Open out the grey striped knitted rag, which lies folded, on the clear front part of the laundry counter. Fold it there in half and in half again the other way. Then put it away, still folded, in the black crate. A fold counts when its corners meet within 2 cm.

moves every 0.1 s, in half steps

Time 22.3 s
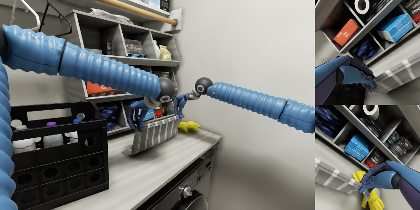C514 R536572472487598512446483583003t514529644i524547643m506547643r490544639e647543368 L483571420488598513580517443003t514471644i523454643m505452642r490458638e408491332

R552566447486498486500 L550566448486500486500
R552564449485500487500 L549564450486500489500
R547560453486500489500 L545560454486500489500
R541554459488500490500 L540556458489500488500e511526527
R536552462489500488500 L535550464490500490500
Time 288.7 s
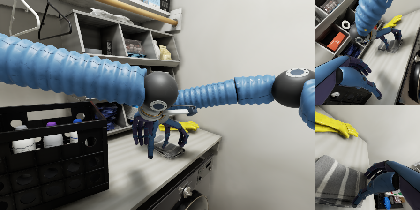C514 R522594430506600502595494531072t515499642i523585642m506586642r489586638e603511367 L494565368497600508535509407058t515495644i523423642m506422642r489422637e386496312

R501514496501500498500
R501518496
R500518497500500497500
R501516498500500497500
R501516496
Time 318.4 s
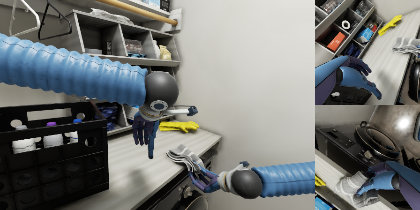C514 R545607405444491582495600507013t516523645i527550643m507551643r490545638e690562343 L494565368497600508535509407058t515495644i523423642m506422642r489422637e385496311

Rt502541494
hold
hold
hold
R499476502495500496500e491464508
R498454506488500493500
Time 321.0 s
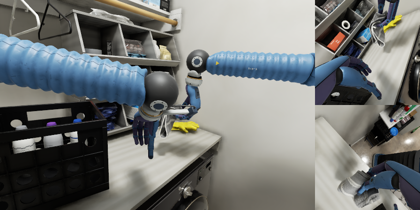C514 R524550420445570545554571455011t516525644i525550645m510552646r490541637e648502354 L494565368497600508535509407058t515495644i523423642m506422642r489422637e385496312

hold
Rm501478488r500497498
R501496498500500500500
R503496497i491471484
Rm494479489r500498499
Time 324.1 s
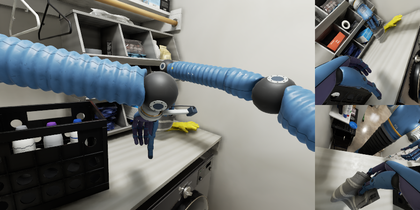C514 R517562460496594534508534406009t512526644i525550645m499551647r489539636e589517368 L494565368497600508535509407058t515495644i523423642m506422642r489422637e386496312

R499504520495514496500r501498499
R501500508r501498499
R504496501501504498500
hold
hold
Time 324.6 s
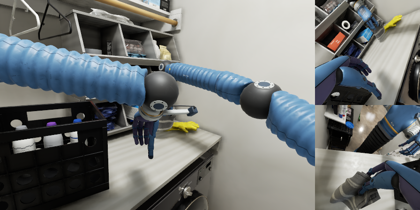C514 R517562463499594533504533406009t512526644i525550646m499551647r490539636e580521368 L494565368497600508535509407058t515495644i523423642m506422642r489422637e386496312

hold
hold
hold
R504496493
R505496491497500500500
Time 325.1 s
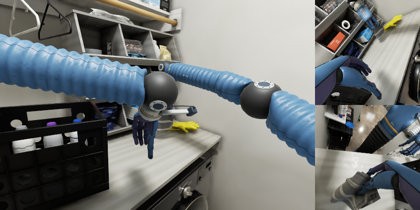C514 R516562462499594533504533406009t512526644i525550646m499551647r490539636e581521368 L494565368497600508535509407058t515495644i523423642m506422642r489422637e386496312

R506496492
hold
hold
hold
hold
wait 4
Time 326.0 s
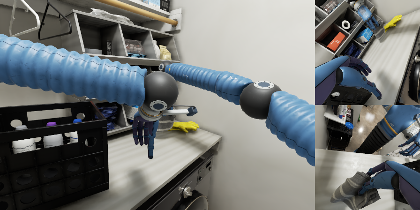C514 R517562462499595532504532405009t512526644i525550646m499551647r490539636e580521368 L494565368497600508535509407058t515495644i523423642m506422642r489422637e386496312

R503514487497500500500
R505532478492500501500
R504544473487502500500
R504544470487502500500
R505542468490500500500
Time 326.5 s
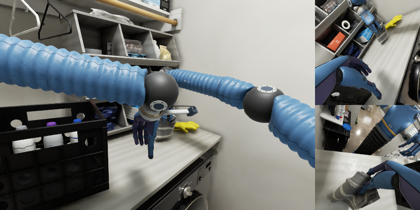C514 R517570458499596526504526404009t512526644i525550646m499551647r490539636e585525370 L494565368497600508535509407058t515495644i523423642m506422642r489422637e386496312

R507538467
R504534464497500500500
R504530464
R504530464497500500500
R504530464
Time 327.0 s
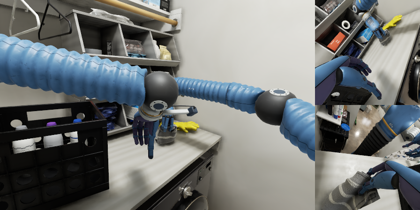C514 R517580450499597523504523403009t512526644i525550646m499551647r490539636e597527372 L494565368497600508535509407058t515495644i523423642m506422642r489422637e386496312

R504530464
R504528464
R504524467
R504522467
R504522467
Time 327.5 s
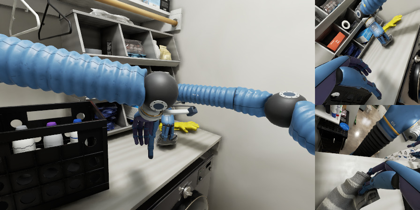C514 R518589441500597523504523403009t512526644i525550646m499551648r490539636e605529372 L494565368497600508535509407058t515495644i523423642m506422642r489422637e385496312

R504520467
R502520466
R504520467
R505518468
R504514473e507506501
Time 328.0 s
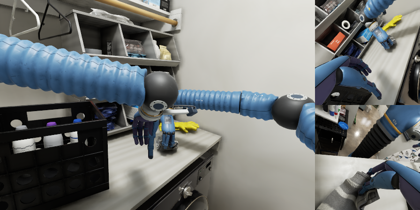C514 R518596433499597523504523403009t512526644i525550646m499551648r490539636e612531373 L494565368497600508535509407058t515495644i523423642m506422642r489422637e385496312

R502506481e500504500
Re494506501
R501498498
R503498500
hold
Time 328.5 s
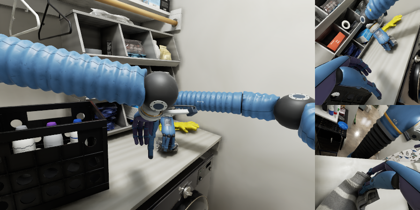C514 R518597431499597523504523403009t513526644i525550646m499551648r490539636e613530372 L494565368497600508535509407058t515495644i523423642m506422642r489422637e385496312

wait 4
R501496498
hold
hold
hold
R499498494t505536495i493476487m506483491r500503500
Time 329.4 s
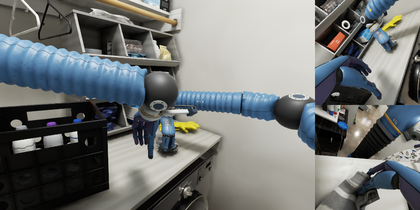C514 R518597431499597523504523403009t513526644i525550646m499551648r490539636e613530372 L494565368497600508535509407058t515495644i523423642m506422642r489422637e385496312

R496500489t503510501i498500496m506500495r499521504
R497500487t502481500i500524498m503524497r498534503
R500498487t502471498i500528497m502533496r500535501
R503496490t501468496i498525497m501528495
R503496490t500483497i499516498m501513496r501513499
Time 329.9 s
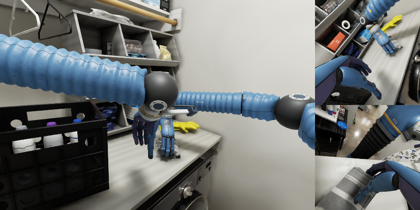C514 R517597429499597522504522403065t515501643i523579643m506584644r489578638e613530372 L494565368497600508535509407058t515495644i523423642m506422642r489422637e385496312

R503496490t500496499i499506499m500502498r500508499
R503496487i500502500
R502496488m500499501
R503496490t500501500
R503496490
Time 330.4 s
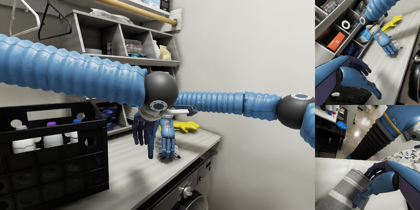C514 R517597427499597522504522403073t515498642i523585642m506586642r489586637e615530372 L494565368497600508535509407058t515495644i523423642m506422642r489422637e385496312

R502496488
R502496488
R503496490
R503496490
R503496490
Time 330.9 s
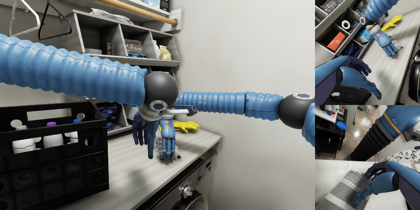C514 R517597424499597522504522403072t515498642i523585642m506585642r489586637e616530372 L494565368497600508535509407058t515495644i523423642m506422642r489422637e385496312

R503496490
R502498488
R502498488
R503496490
R504490485
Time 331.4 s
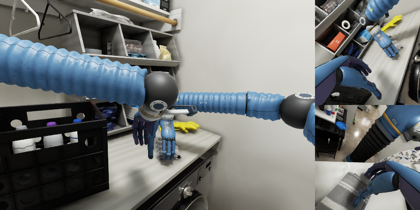C514 R517597422499597522504522403072t515498642i523585642m506585642r489586637e617529372 L494565368497600508535509407058t515495644i523423642m506422642r489422637e385496312

R502482481
R504472480
R504462483
R503454490
R501448496
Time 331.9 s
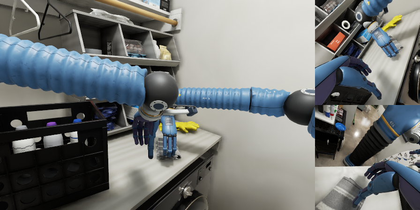C514 R518590419499597522504522403072t515498642i523585642m506585642r489586637e619525371 L494565368497600508535509407058t515495644i523423642m506422642r489422637e385496312

R502450501
R502458504e485482496
R503476503
R501488498
hold
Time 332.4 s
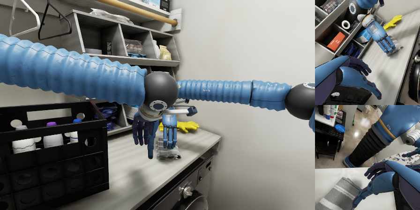C514 R517582420499598522504522403072t515498642i523585642m506585642r489586637e618521370 L494565368497600508535509407058t515495644i523423642m506422642r489422637e385496312

hold
hold
R506496502503490503500t500503501i500496501m500496500r500496500
R509494508506476502500t500505501i500495500m500495500r500495500
R513492513507462504500i500495500m500495500r500495500
R514490517509450505500t500504501i500496500m500496500r500496500
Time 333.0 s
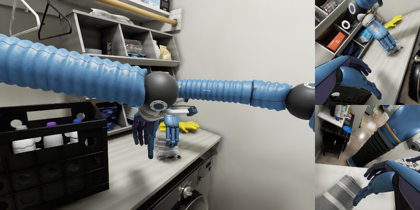C514 R518582421496597524515525404065t515502643i523581642m506581642r489582637e618521369 L494565368497600508535509407058t515495644i523423642m506422642r489422637e385496312

R516490521512444505500t500507501i500495499m500497499
R515490523512442505500t499500500i500499500m500499500r500499500
R515490523510442503500t500502500i500498500m500498500r500499500
R517492524507442504500t500498499i500501500m500500501
R515494525506442502500i500501500
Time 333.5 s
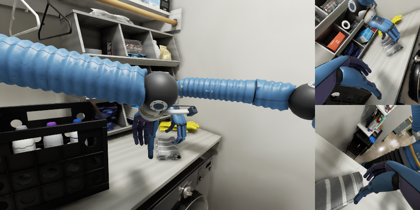C514 R521580428476594525562535430056t515506644i523577642m506577642r489579637e621521369 L494565368497600508535509407058t515495644i523423642m506422642r489422637e385496312

R515496525504442501500m500501500e500502500
R515498525503442500500t500499500e497500500
R514498527503442500500
R512500526501442498500
R512502526500444497500
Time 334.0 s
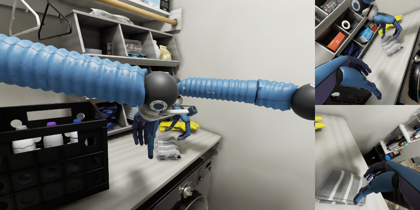C514 R524580435466593511589536472059t515505643i523578642m506578642r489579637e622521369 L494565368497600508535509407058t515495644i523423642m506422642r489422637e385496312

R511502522500450497500
R509500518501458498500
R507498511500470500500
R505496507500482500500
hold
